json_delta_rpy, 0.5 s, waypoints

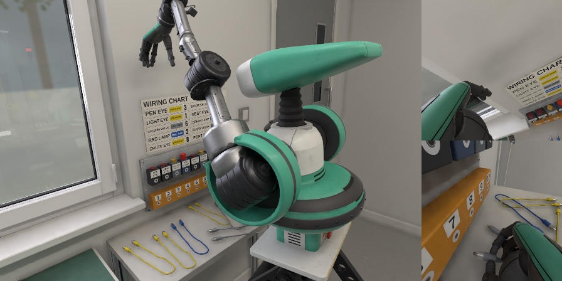R 511 -348 35, 50 -11 -86, -24 -97 -1, 2, tips 17 34 106, 19 57 109, 6 45 64, -10 42 57, -22 42 51. L 515 -20 690, 3 0 -100, -100 0 -3, 96, tips 15 12 123, 21 -106 124, 4 -106 125, -13 -107 122, -28 -104 102. Base. Camera -227 649 666, 60 -75 -27, -79 -61 -5

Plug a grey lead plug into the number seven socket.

{"right": {"position": {"x": 1.3, "y": 7.5, "z": 34.2}, "rotation": {"roll": 10.8, "pitch": 0.6, "yaw": 0.0}, "grip": 0.00, "thumb": {"thumb_x": 2.0, "thumb_y": 8.0, "thumb_z": -3.0}, "index": {"index_x": 1.2, "index_y": -7.2, "index_z": -3.9}, "middle": {"middle_x": 0.0, "middle_y": 0.0, "middle_z": -1.0}, "ring": {"ring_x": 0.0, "ring_y": 1.0, "ring_z": -1.0}, "little": {"little_x": 0.5, "little_y": 0.0, "little_z": -0.2}}, "left": {"position": {"x": 0.2, "y": -0.1, "z": 0.0}}, "base": {"forward": 0.1, "left": 0.0, "turn_left": 0.0}}
